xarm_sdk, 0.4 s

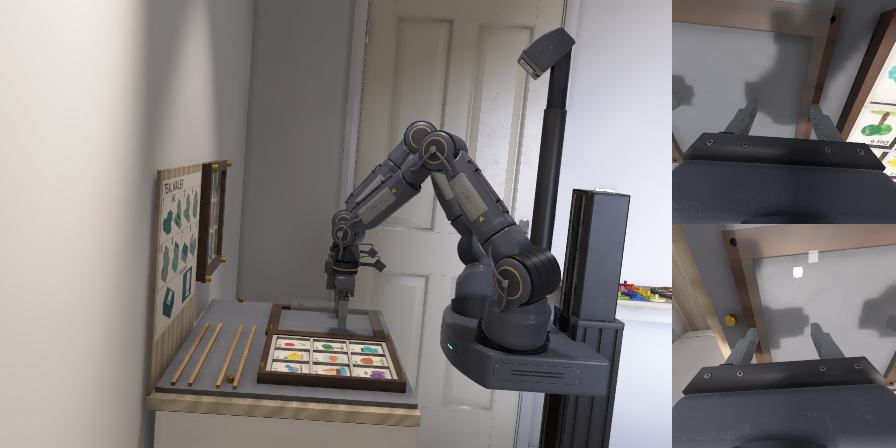R 437 -269 895, 0 5 -100, -1 100 5, 73. L 434 -77 894, 0 -4 -100, -1 100 -4, 73. Base. Camera 520 1636 1332, -3 -99 -11, -100 2 8
right.set_servo_cartesian([436.7, -269.1, 895.2, 177.4, -0.1, -179.6])
right.set_gripper_position(567)
left.set_servo_cartesian([433.9, -76.7, 893.7, -177.7, 0.1, -179.4])
left.set_gripper_position(566)
base.move(0.0, 0.0, 0.0)

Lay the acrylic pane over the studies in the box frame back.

right.set_servo_cartesian([441.3, -205.8, 921.1, 176.6, -0.1, -179.4])
right.set_gripper_position(554)
left.set_servo_cartesian([438.9, -23.7, 920.3, -176.6, 0.0, -179.4])
left.set_gripper_position(553)
base.move(-0.1, 0.1, 0.0)
